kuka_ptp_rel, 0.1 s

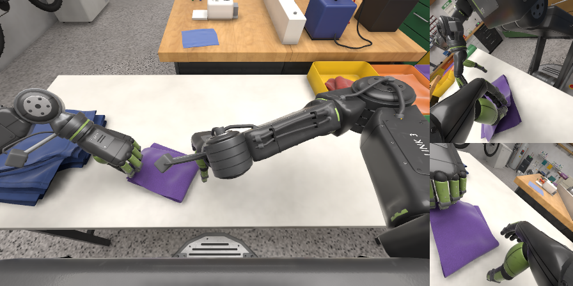R joints 83 18 -95 131 42 -90 102, 338 41 66, -2 11 -99, 97 25 0, 85, tips 15 -3 124, 21 97 125, 4 97 125, -12 97 122, -27 95 107. L joints 38 71 -40 120 113 -79 -66, 309 233 68, -1 -6 -100, 28 96 -6, 0, tips 15 -42 122, 22 -57 125, 4 -58 125, -13 -53 122, -27 -55 109. Torso joints 351. Base. Head 0 55. Camera 94 2 508, 57 0 -82, 0 -100 0

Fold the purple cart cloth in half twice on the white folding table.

R: GRIP(84.9)
L: PTP_REL {A1 0.15, A2 0.03, A3 0.25, A4 -0.34, A5 0.56, A6 -0.30, A7 -0.35}
L: GRIP(0.0)
